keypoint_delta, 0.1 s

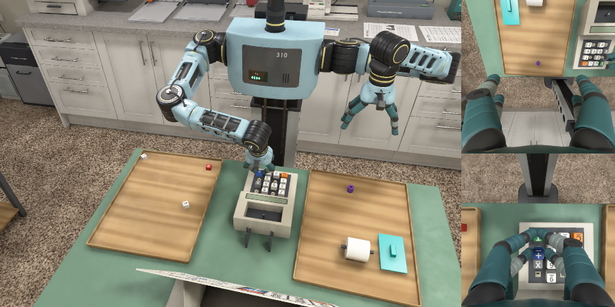R 67 827 883, 9 91 41, 98 0 -21, 0, tips 19 -7 131, 19 5 131, -19 16 131, -19 -15 131. L 359 609 806, 0 100 0, -97 0 24, 112, tips 19 66 131, 19 -66 131, -19 -66 131, -19 66 131. Base. Camera 909, -2 66 75, 100 4 0

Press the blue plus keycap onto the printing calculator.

R500504500499500501499500501t500503499i500494498m500494498r500506498 L500500500 B500500500
